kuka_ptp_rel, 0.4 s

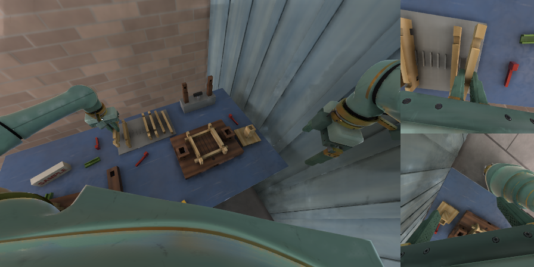R joints 59 61 -48 128 134 -137 31, 363 -279 262, 0 0 -100, -98 17 0, 110. L joints 33 68 -43 89 98 -92 71, 412 482 83, 1 0 -100, -49 87 0, 11. Torso joints 391. Base. Camera 118 12 615, 54 9 -84, 17 -99 0

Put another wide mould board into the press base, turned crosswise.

R: PTP_REL {A1 0.06, A2 -0.03, A3 -0.04, A4 0.00, A5 0.03, A6 -0.03, A7 0.06}
L: PTP_REL {A1 3.04, A2 0.19, A3 -0.56, A4 11.03, A5 3.35, A6 -8.25, A7 -14.77}
L: GRIP(0.2)
